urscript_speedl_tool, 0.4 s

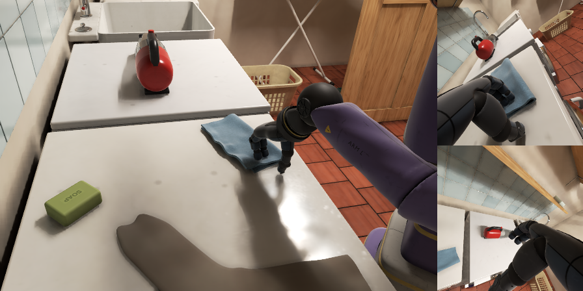R 157 -26 812, 0 100 0, -85 0 52, 83, tips 17 -11 104, 26 92 107, 7 92 107. L 126 433 597, 1 100 1, 61 0 -80, 44, tips 17 -11 105, 26 -70 107, 7 -70 107. Camera 452, 2 56 83, 100 -4 0

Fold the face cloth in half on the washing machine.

speedl(in_tool([0.000, 0.000, 0.000, 0.00, 0.00, 0.00]), a=5) # right
rq_move(0) # right
set_thumb([0.000, 0.000, 0.000]) # right
set_index([0.000, 0.000, 0.000]) # right
set_middle([0.000, 0.000, 0.000]) # right
speedl(in_tool([0.100, -0.011, 0.000, 0.02, 0.01, -0.68]), a=5) # left
rq_move(124) # left
set_thumb([0.000, 0.000, 0.000]) # left
set_index([0.000, 0.003, -0.001]) # left
set_middle([0.000, 0.003, -0.001]) # left
